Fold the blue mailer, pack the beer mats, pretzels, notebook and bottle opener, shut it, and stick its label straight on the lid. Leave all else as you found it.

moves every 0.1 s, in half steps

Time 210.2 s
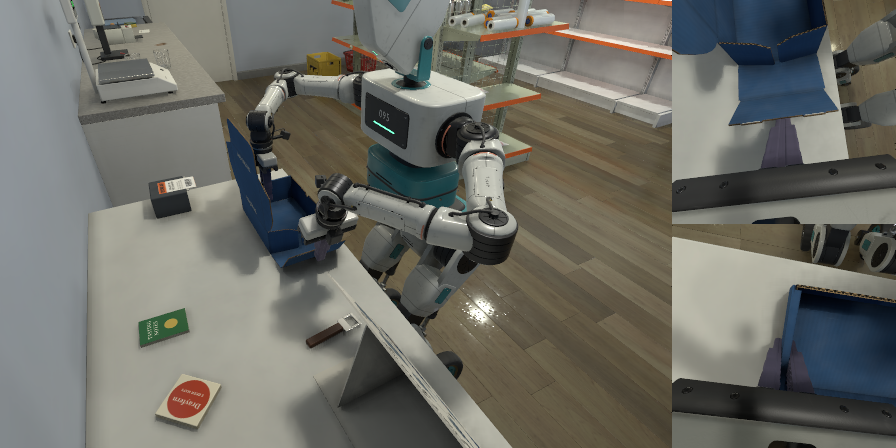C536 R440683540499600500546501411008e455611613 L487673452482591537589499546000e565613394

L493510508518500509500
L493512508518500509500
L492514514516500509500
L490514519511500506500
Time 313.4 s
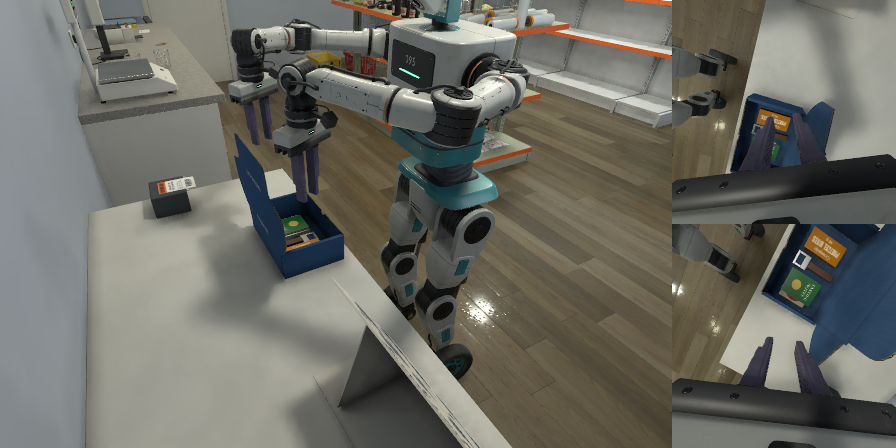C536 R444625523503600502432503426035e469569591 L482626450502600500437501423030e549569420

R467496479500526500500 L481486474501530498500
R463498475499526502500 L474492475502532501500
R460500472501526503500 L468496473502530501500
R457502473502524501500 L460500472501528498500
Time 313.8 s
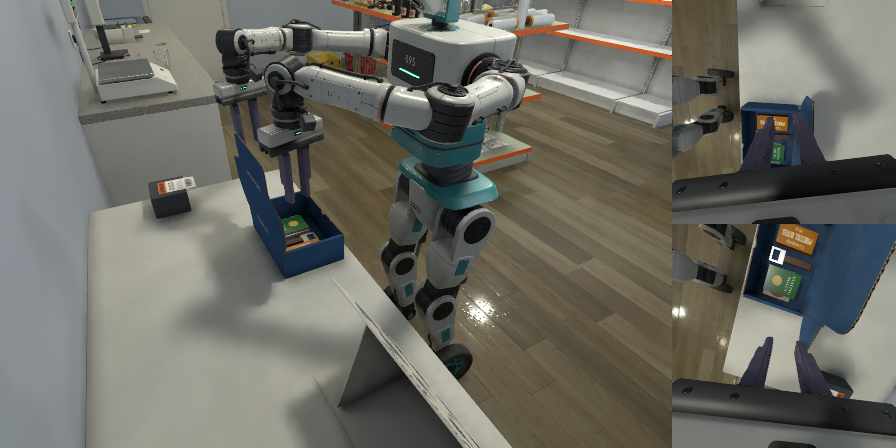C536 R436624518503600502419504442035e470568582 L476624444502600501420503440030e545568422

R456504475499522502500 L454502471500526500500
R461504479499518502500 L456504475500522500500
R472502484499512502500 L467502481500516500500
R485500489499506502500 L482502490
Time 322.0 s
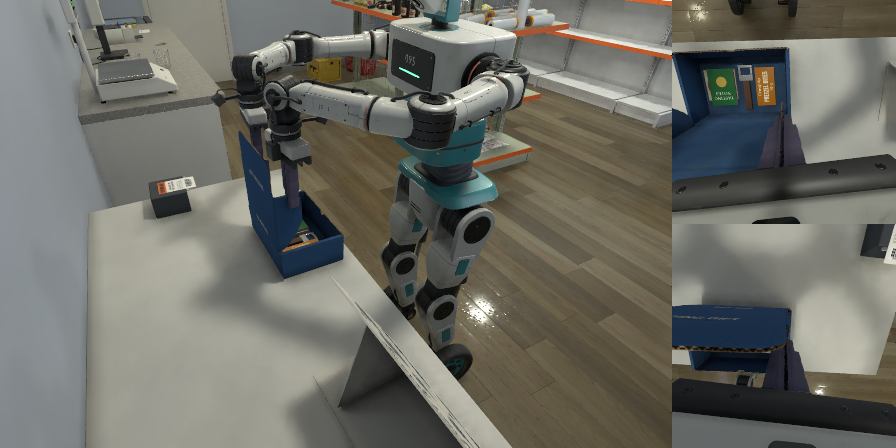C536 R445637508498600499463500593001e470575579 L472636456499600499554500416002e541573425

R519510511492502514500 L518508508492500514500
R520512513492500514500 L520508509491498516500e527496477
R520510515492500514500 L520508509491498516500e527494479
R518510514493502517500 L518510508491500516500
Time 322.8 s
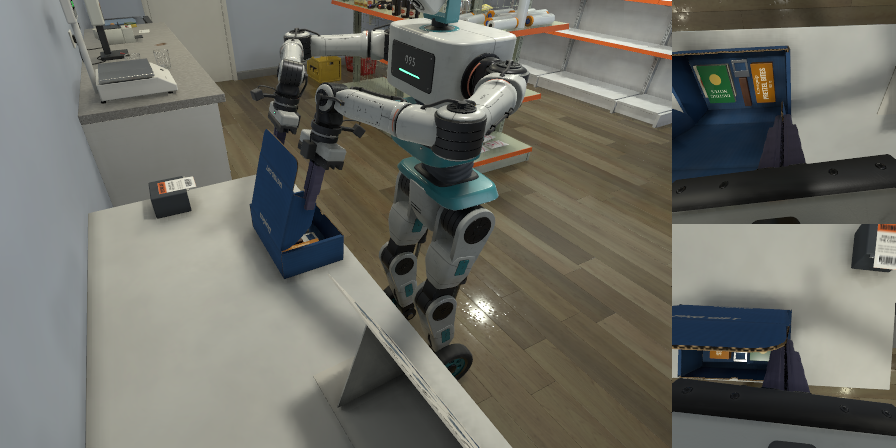C536 R453641512473595486463503593001e469576596 L481641460474595486554503416002e552575417

R513516510491502516500 L515514505490498518500
R513516510494500515500 L515514505491500516500
R511516509494502513500 L514514504492498514500
R512516507493502512500 L509514504494498515500
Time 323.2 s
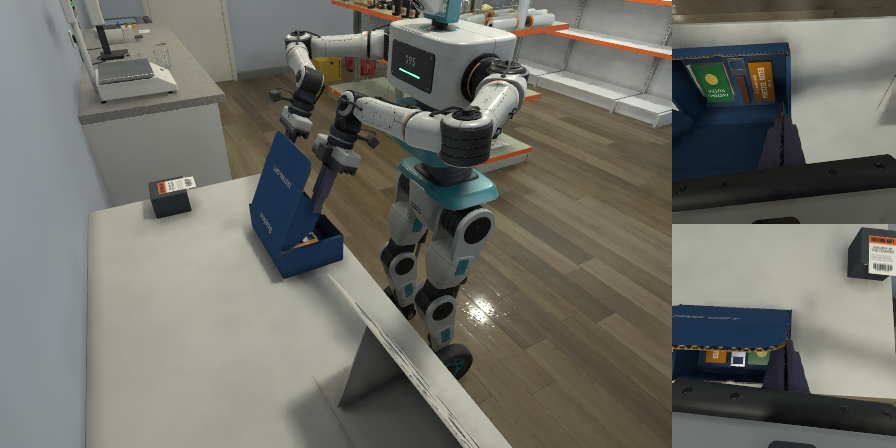C536 R456644513460590480463504593001e469579601 L484644462461590480553504415002e555577415

R510514507494502508500 L508512501495498511500
R508512506498502506500 L506508501495498507500
hold
R501504503500500500500 L500500500499498502500
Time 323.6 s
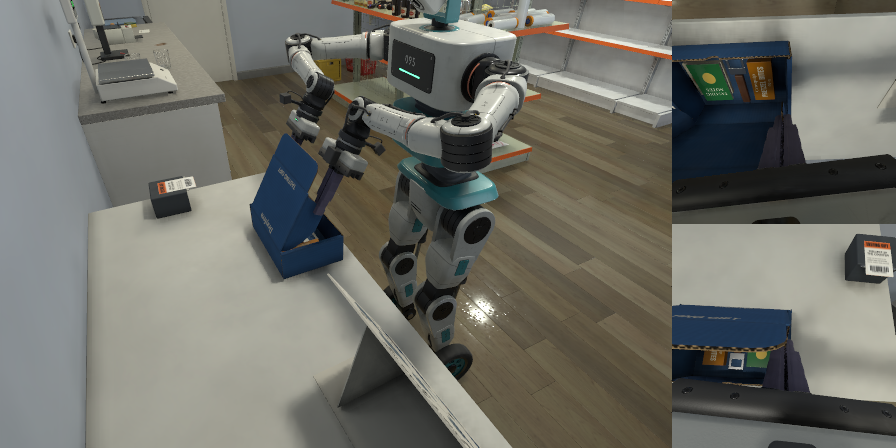C536 R458646514455586477463505593001e469581602 L485646462456587477553505415002e556579415

hold
hold
R501504503497502503500 L504502500496500505500
R503508503495502507500 L508506501494500508500
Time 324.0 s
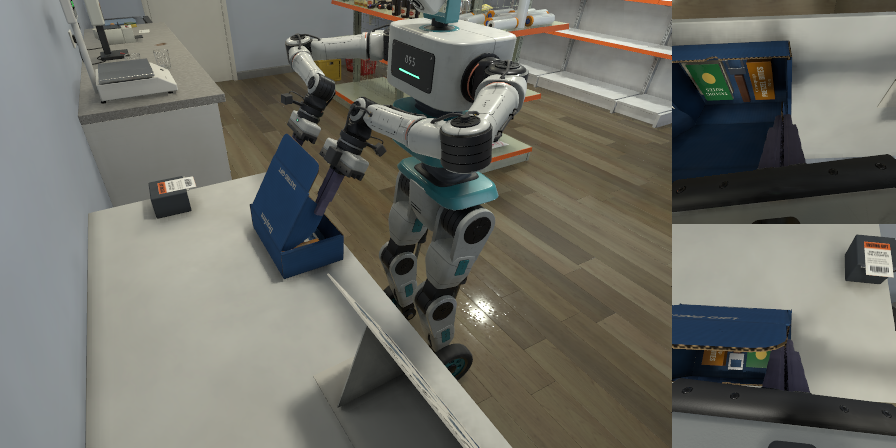C536 R458647514453585476462505592001e469581602 L486646463454586476553504415002e556579415

R507510505495502511500 L510512502495498511500e502506501
R508514506494502513500 L509514504494498513500
R508518506492502514500 L511518505491498516500
R508522506492502514500 L510520507491498516500
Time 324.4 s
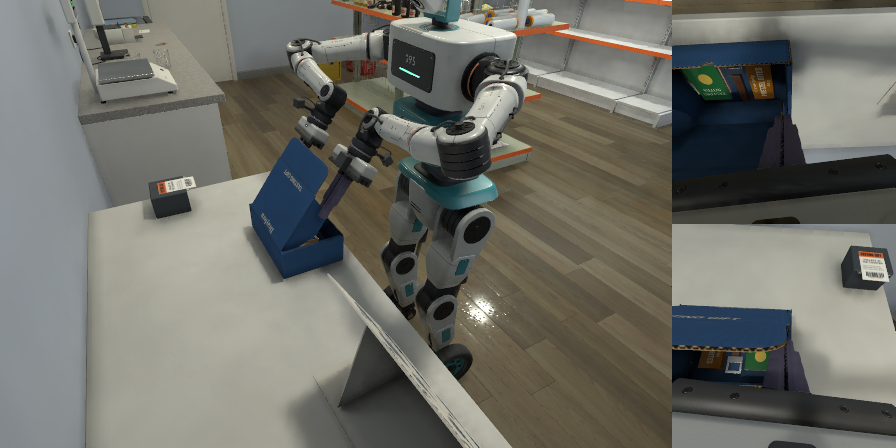C536 R460650515444578471462506592001e470584603 L488650464445578471553506415002e555582415

R510522507492500514500 L510520507493500517500
R511520505493500517500 L509518504493500517500
R511522505491502516500 L507518503491498516500
R513522501492502514500e502516486 L507520503491498516500
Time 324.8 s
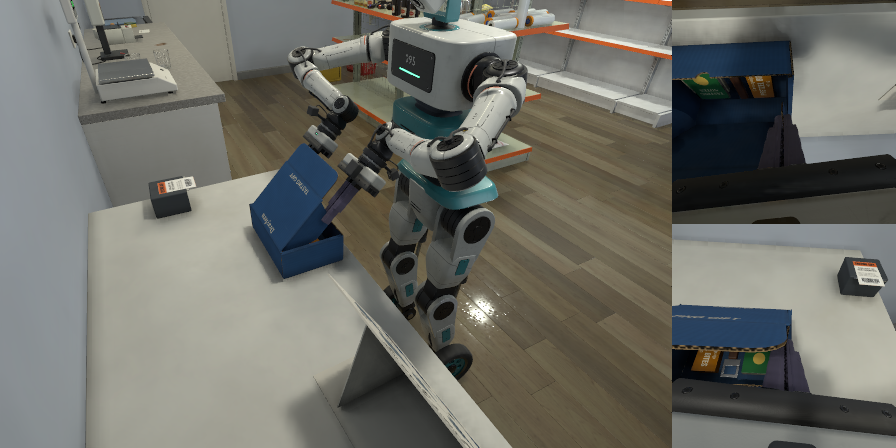C536 R462655516435568467461508592001e471591603 L490654465436569466552507415002e554589417

R513520499493500512500e489454450 L507518503494498515500
R512518497493500512500e483392403 L506514502494500515500
R514520497493500510500e497376366 L504514502493500512500
R510520502495498511500e525390347 L503516503493500512500
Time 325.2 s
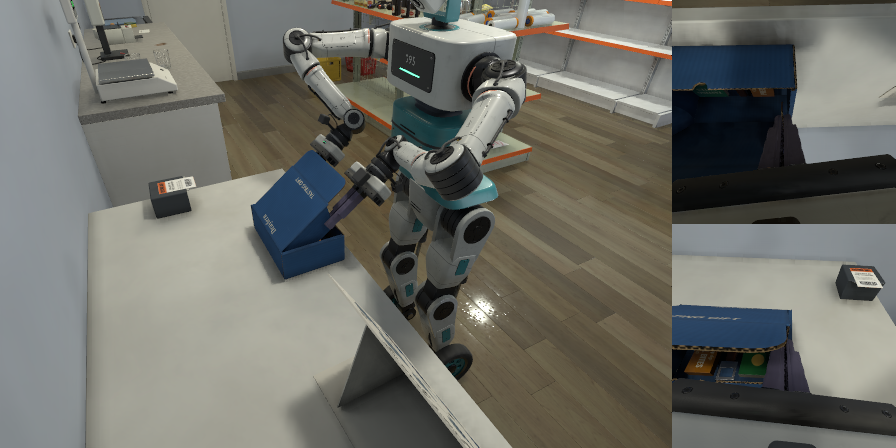C536 R464659516428558463461509592001e469574584 L491658465428559463551508415002e554595419

R502514505497498512500e536426372 L502514505493500512500
R498508504499500508500e525476428 L500510504494500508500
R499506502498502506500e508502471 L499504502496500505500
L499502502497500503500
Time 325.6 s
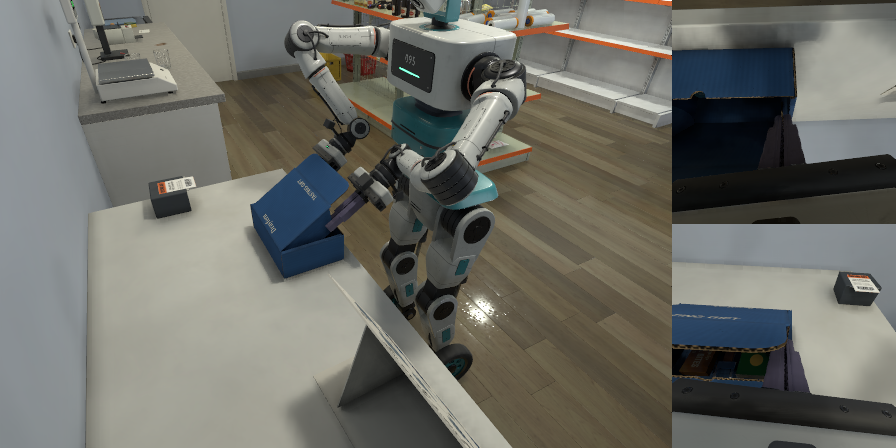C536 R464661517424553461460509591001e474566566 L492660465425553461551508414002e553599421

hold
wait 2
R500500500500500500522 L500498500499500502522
hold
hold
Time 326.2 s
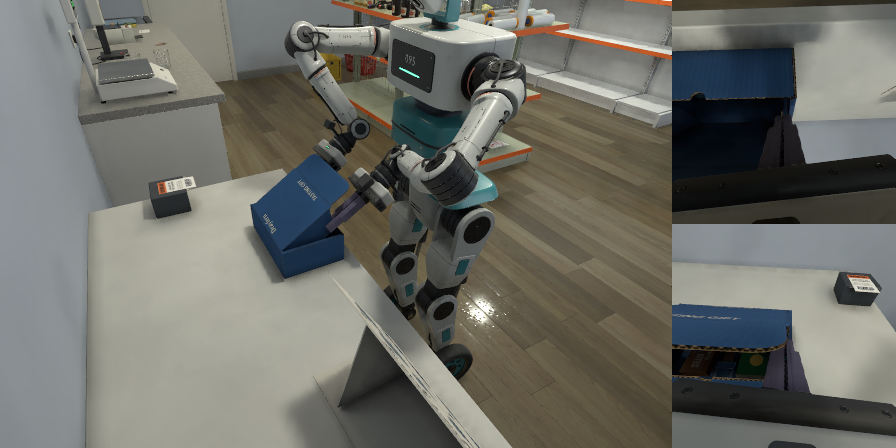C536 R464661517424553461460509591001e474566566 L492660465425553461550508414008e553600421

hold
R501500498
L500502500
hold
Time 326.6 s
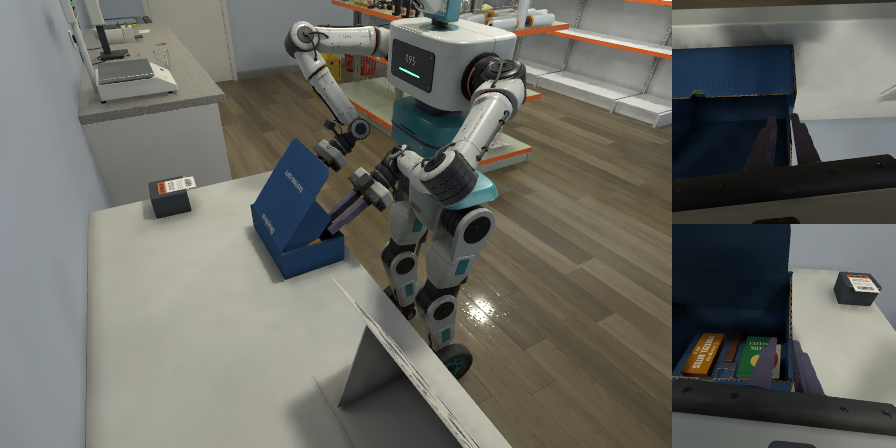C536 R464661517424553462460509591023e474566566 L492660465425553461550508414024e552600421

hold
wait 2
R514488513500500500504 L511492505500500500516
R526478525502502501500e494500513 L522484510498498499500
R520478535506508501500e489510526 L527478507
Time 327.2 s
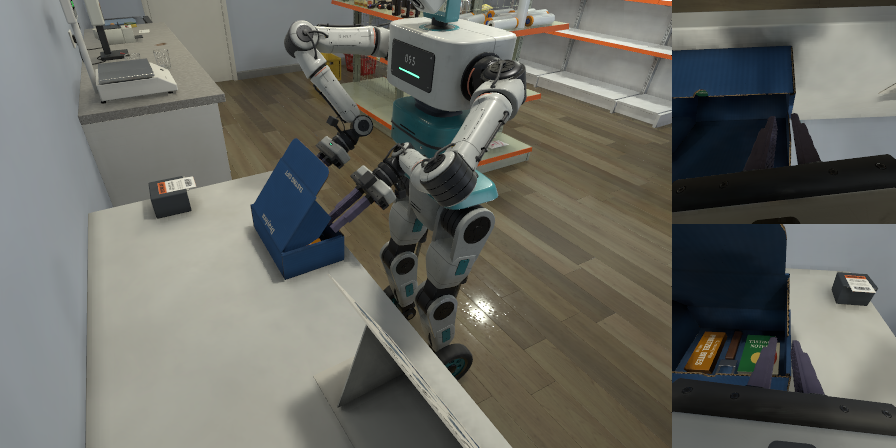C536 R467658520424553462460508591023e474566567 L494658466425553460551508414024e552600422

R504484545511514500500e483512539 L530478502499496497500
R483484554513514495500e482498571 L529484478496490494500e502492496
R466484557514510487500e480482607 L530490456492486492500e510488487
R455484544514504478500e489468630 L528492451496488489500e522482479
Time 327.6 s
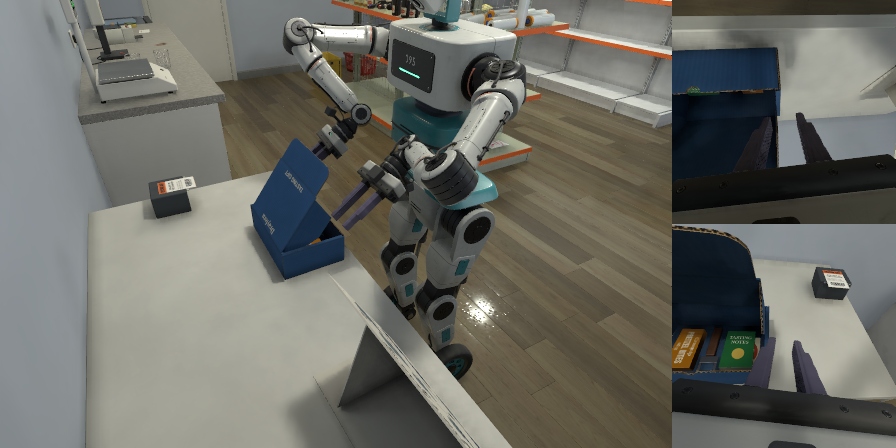C536 R464654531424560475469501595027e470565583 L501655462430554454556503417040e553599421

R454484526512498472500e502464632 L522492453499490487500
R468482514511494470500e512468614 L512490451505496485500
R483480510509494469500e518474590 L501488448510500482500
R491480507507494468500e517482571 L491486450512502481500
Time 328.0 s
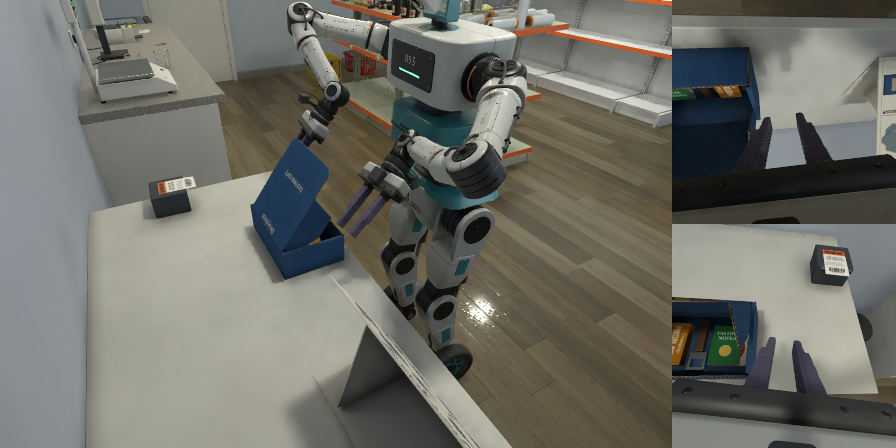C536 R457651536440577479467500594027e472559608 L504652451438564454559499420040e564590412

R494480504505494467500e518490560 L481482457512502481500
R497484503496496470500e517506562 L474484469512502481500
R499490502488498473500e519514563 L473486482512502481500
R501492503482498475500e521512562 L475486487513502484500
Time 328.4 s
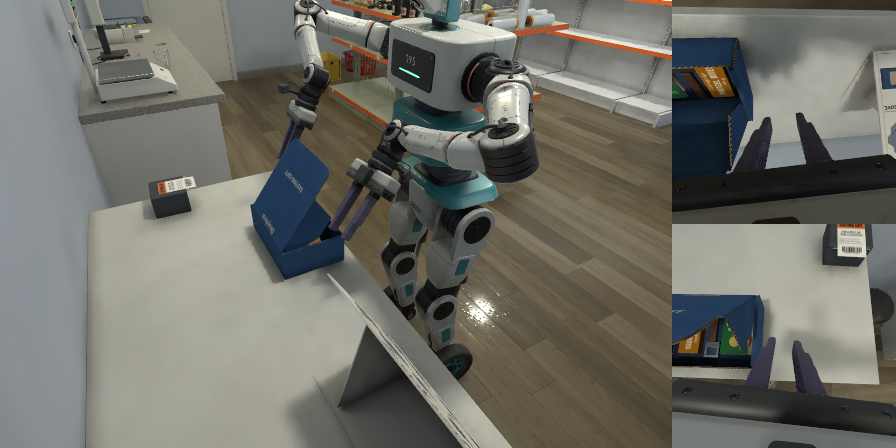C536 R456647536460588475465510593027e476559622 L498649444448576461558498418040e572579408

R504492502481498474500 L479486489513502484500
R504492502479500473500 L479488489513502484500
R504494502479500473500 L475490487514502482500
R506494502479500473500 L475488487514502482500
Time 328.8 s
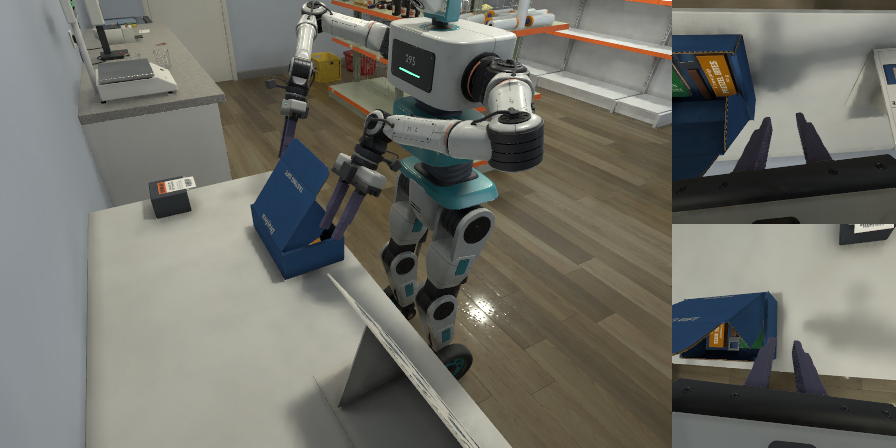C536 R457645536479590461469532589027e481562634 L493646441458586471557500418040e573575408

R508494501479498473500 L477486488513504484500
R509496500481498474500 L477488488513504484500
R509496500481500474500 L475488487513502484500
R509496500479500473500 L474490489513502484500
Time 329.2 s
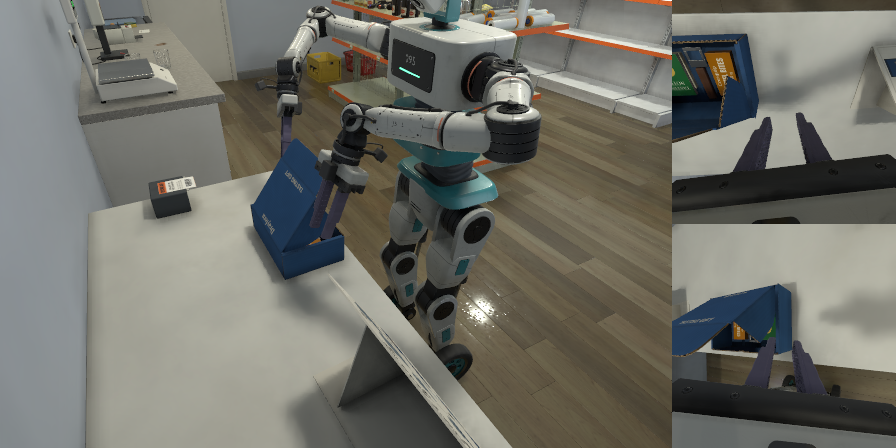C536 R459644537497585447477551583027e485567641 L488643439469593481555502416040e570572409

R509496500478498475500 L473490493512504483500
R510496502481498474500 L467488501510506482500
R510496502481500474500 L459486509508508482500
R509496500479500473500 L453488517508508482500
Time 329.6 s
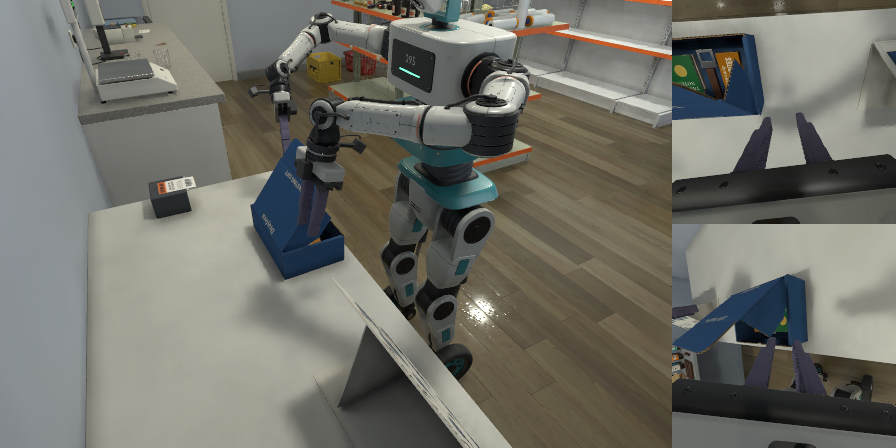C536 R461643537513574434488567573027e488572644 L480641439482598490551501414040e560570412

R510496498479498473500 L454494526508508482500
R512494498479498473500 L460498533505508483500
R512494498479498473500 L465500540505506485500
R510494498479500473500 L472502545504504491500
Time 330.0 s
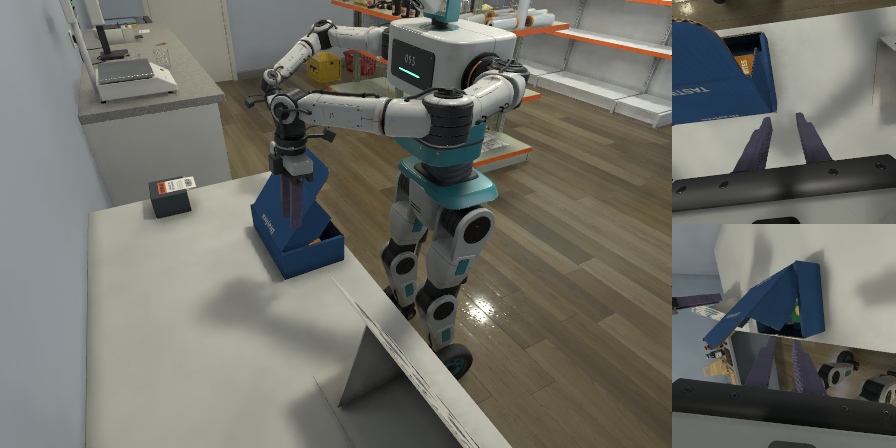C536 R463642536527558424502579561027e488578644 L471640446495600497546499411040e545570422

R509494495481500474500 L475504548502502496500e462496534
R509494493480500476500 L475504552501500498500
R512496492479498473500 L473502553501498498500
R513496490479498473500 L474504554503500497500
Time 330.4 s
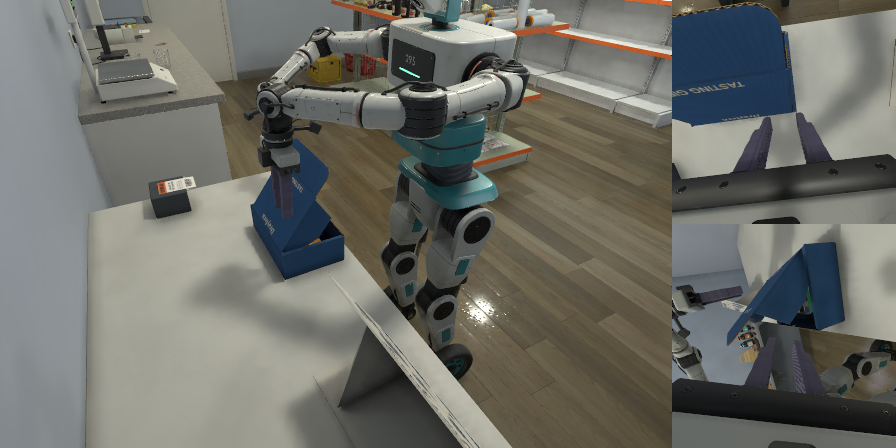C536 R466640535538539416519586548027e487584642 L465640457498600498546499411040e536570430

R514496488481500474500 L479508554503500497500
R516496489481500474500e491526481 L481510553
R514496488478500475500e490528478 L484512552500500500500
R512496488480500476500 L486516548
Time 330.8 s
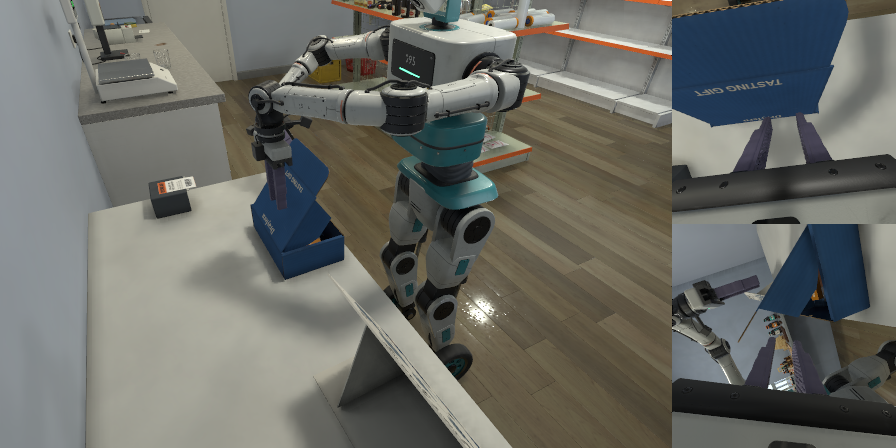C536 R468639533543517412536587534027e485590638 L461643469500600499545499411040e530572439

R511496490484500478500 L490520544
R509498493486498483500 L494518534
R507498494490498487500 L496514524
R503500497494500493500 L497508512
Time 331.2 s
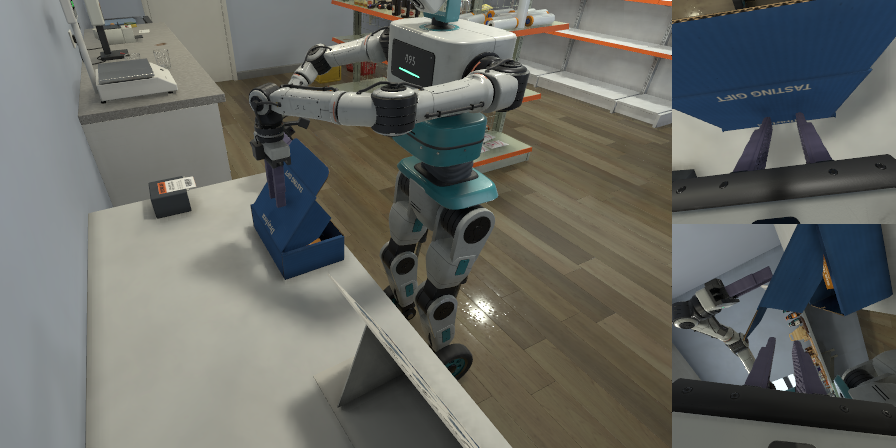C536 R470639531545501411548584525027e484596635 L460646477500600499546499411040e527574443

R503500499 L500502504
hold
hold
hold
L502502501
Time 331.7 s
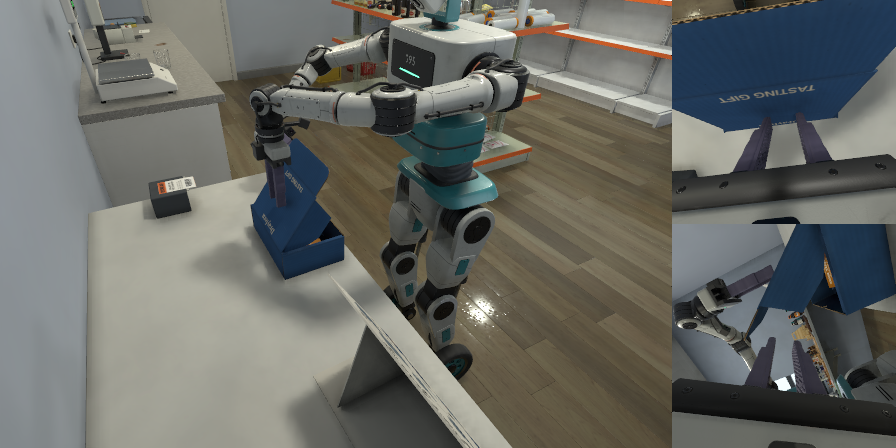C536 R471639531545500411548584524027e484597634 L460647478500600499546499411040e526574444

L506506502
L507510503
L507510503e499496497
L507508503
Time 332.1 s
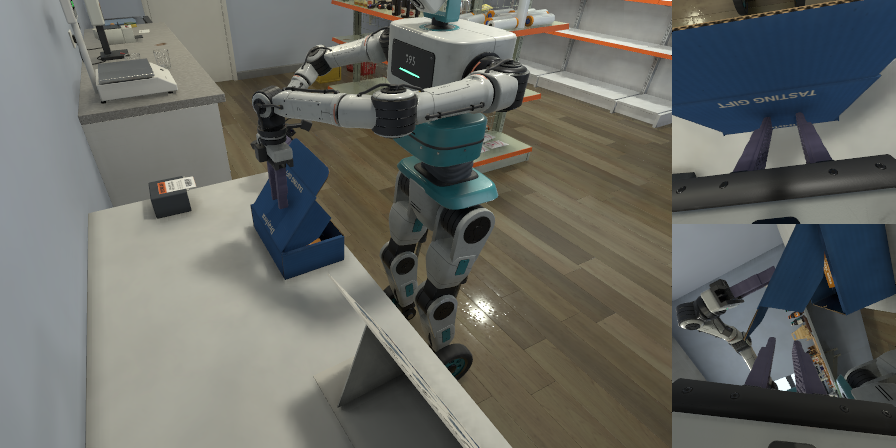C536 R471639531545500411548584524027e484597634 L461648478500600499546499411040e527574443

L507506503
L507508503
L507508503
L509508504
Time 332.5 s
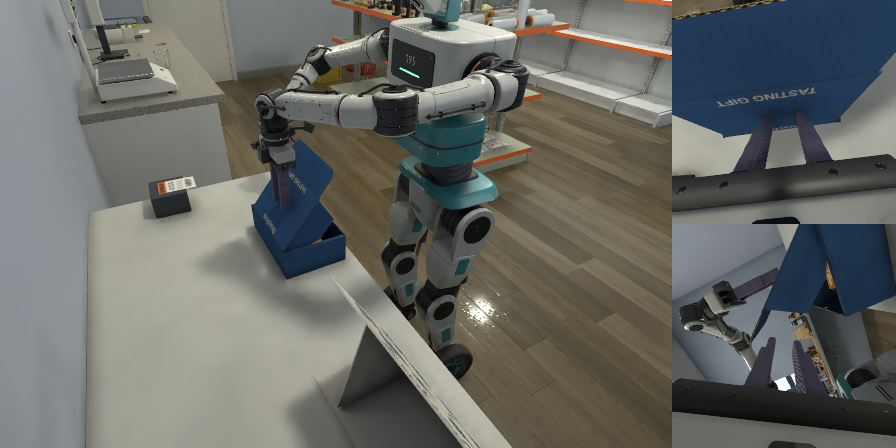C536 R471639531545500411548584524027e484597634 L462650479500600499546500411040e527574442

L509508504
L509510504
L509510504
L507510503
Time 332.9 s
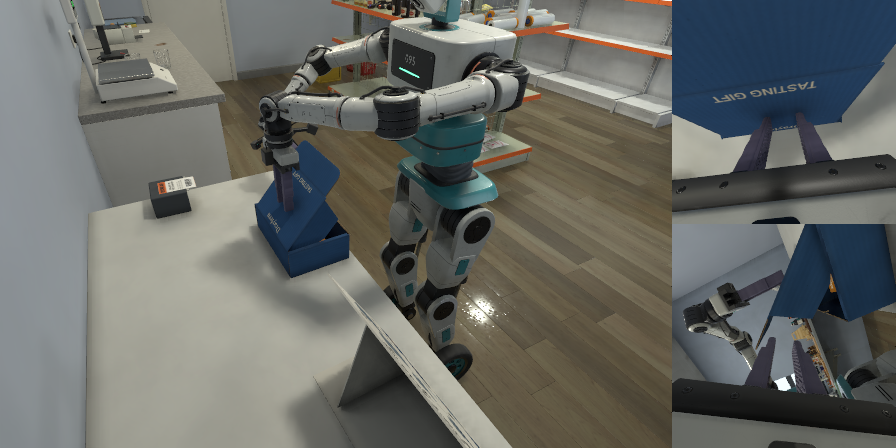C536 R471639531545500411548584524027e484597634 L464652480500600499545499411040e528575441

L506508502
L505508504
L505508504
L503508503
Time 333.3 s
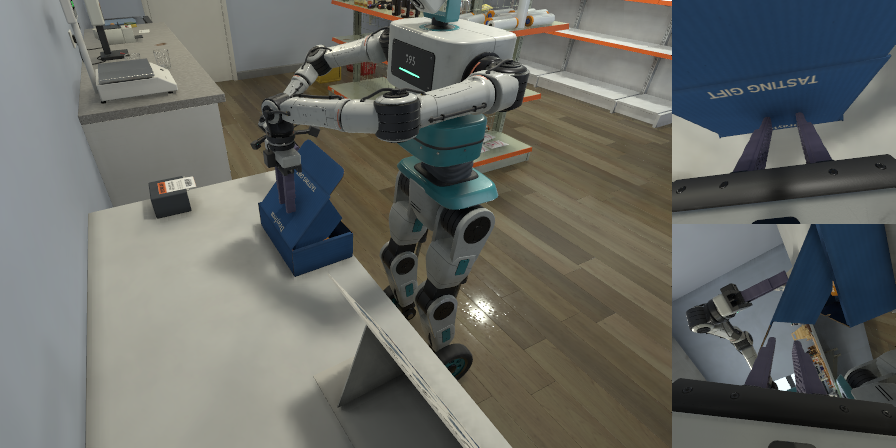C536 R471639531545500411548584524027e484597634 L465653480500600499546500411040e528576441

L502506501
hold
hold
hold
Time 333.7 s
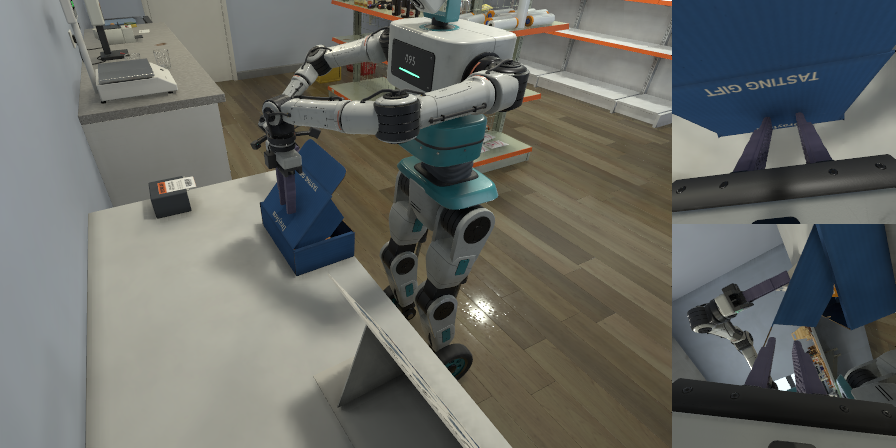C536 R471639531545500411548584524027e484597634 L465654481500600499546500411040e528577441

R500492500502500496500
R501486498505500493500
R503480499507500490500
R503474499506498485500
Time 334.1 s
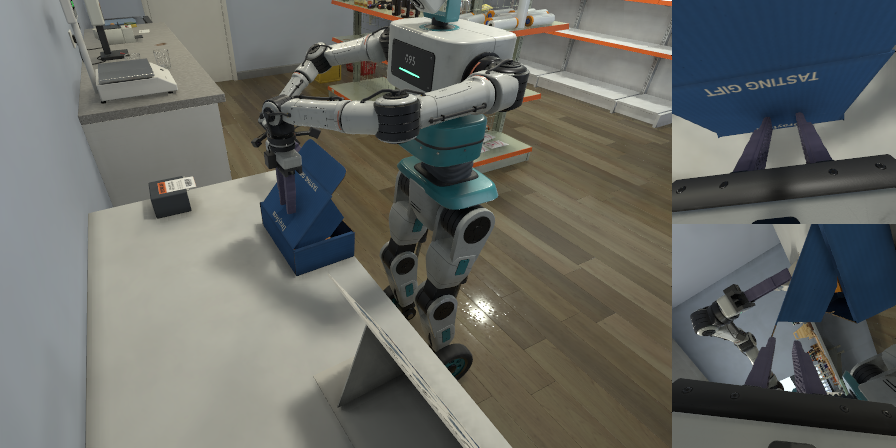C536 R471635531545500411553580527027e484595636 L465654481500600499546500411040e528577441

R503474497507498483500
R504476495509498484500
R505480493508498486500
R505484489507498488500
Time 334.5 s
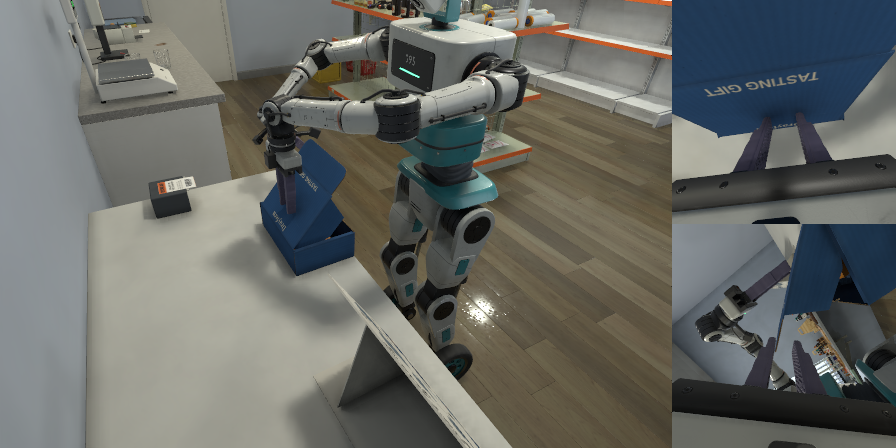C536 R472630529547500412562571533027e484592636 L465654481500600499546500411040e528577441

R507488479505500489500
R512492466503500493500
R514496462502500496500
R513500464
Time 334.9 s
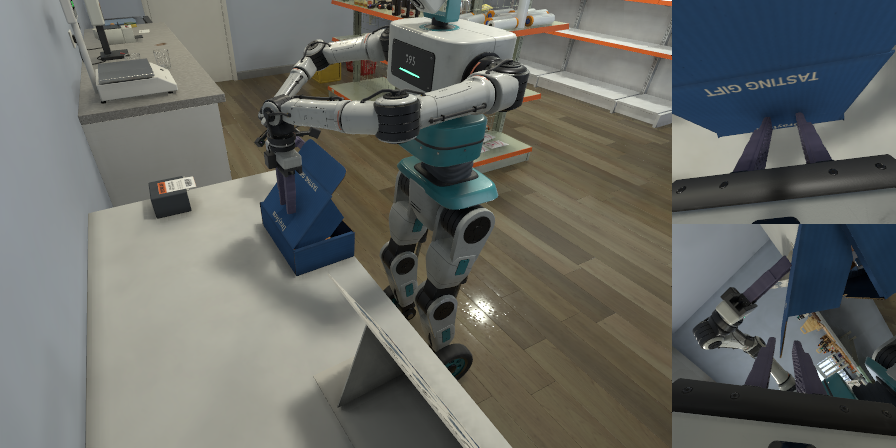C536 R474629522547500412565568535027e482592634 L465654481500600499546500411040e528577441

R516502468
R515500471
R511498479
R509496484
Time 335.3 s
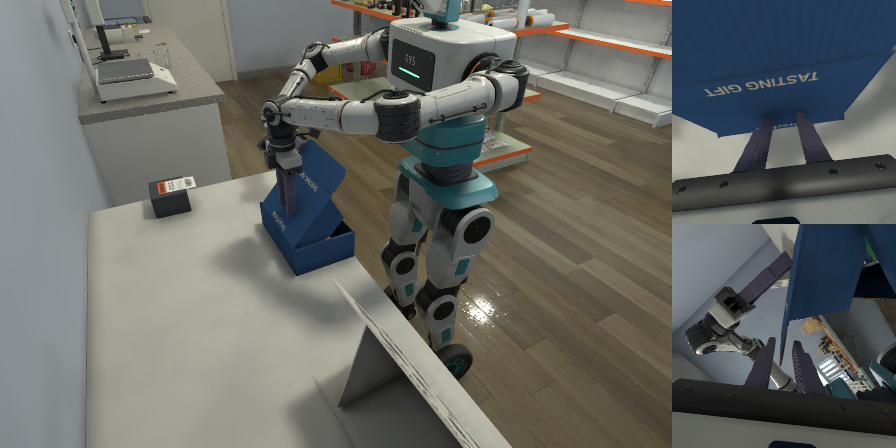C536 R477629516547500412565568535027e481593632 L465654481500600499546500411040e528577441

hold
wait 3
R500500500500500500472
hold
hold
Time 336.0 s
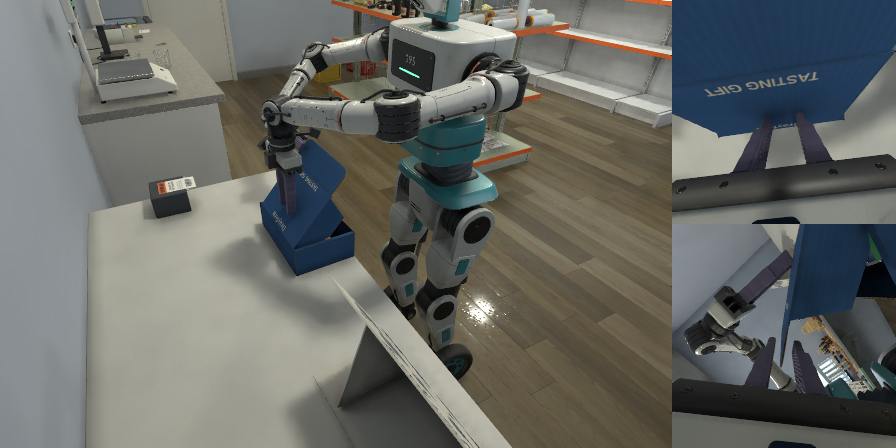C536 R478628516547500412565568535027e481593632 L465654481500600499546500411040e528577441

hold
hold
hold
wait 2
R500502500
